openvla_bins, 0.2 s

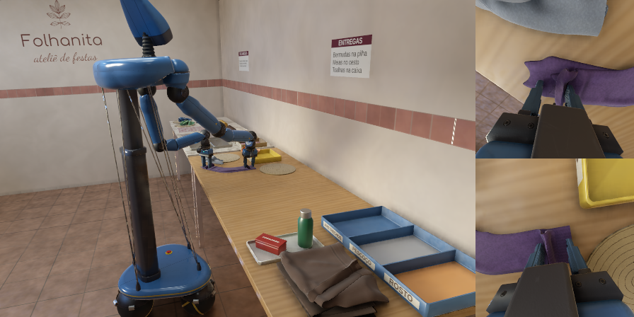R 78 44 2354, -5 86 52, 95 -12 28, 45. L -218 50 2392, 4 96 27, 79 13 -59, 46. Base. Camera 720, -4 -96 -28

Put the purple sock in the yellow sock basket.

127 122 126 128 128 128 123 126 122 128 128 128 128 123 128 128 128
